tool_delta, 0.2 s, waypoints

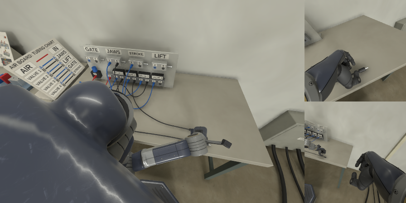R 571 245 -214, -28 90 35, 30 -26 92, 10, tips 17 29 106, 18 64 108, 6 44 74, -10 40 66, -21 39 59. L 275 624 250, 36 93 -9, -24 -1 -97, 10, tips 17 -29 106, 18 -65 108, 7 -43 74, -10 -40 66, -22 -39 59. Base. Head 50 50. Camera 1516, 0 77 64, 100 0 0

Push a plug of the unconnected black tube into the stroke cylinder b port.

R500500500500500500499t500501499i500500500m500500500r500500500l500501499 L498499527501500500502t500502501i500498500m500499499r500500499l500500500 B500500500 E499500
